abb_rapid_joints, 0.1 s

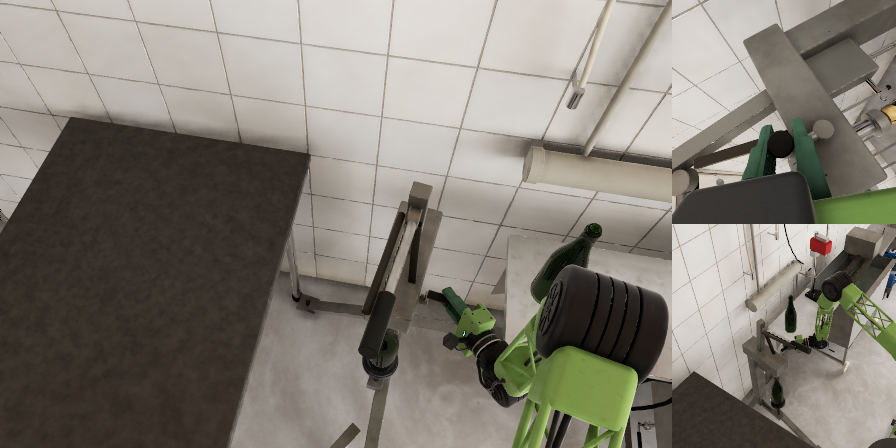R joints 13 66 111 130 77 -76, 951 -14 185, 79 59 -19, -27 4 -96, 18. Torso joints 866. Base. Camera 383 136 1342, 52 9 -85, 17 -99 0
MoveAbsJ [12.6,65.7,111.3,130.1,77.1,-76.5], vmax, fine, tool0;
g_MoveTo 18.5;
Set_torso [865.6];
Set_base [0.0,0.0,0.0];

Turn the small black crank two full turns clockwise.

MoveAbsJ [12.3,66.0,109.5,130.6,76.5,-75.8], vmax, fine, tool0;
g_MoveTo 9.8;
Set_base [0.0,0.1,0.0];
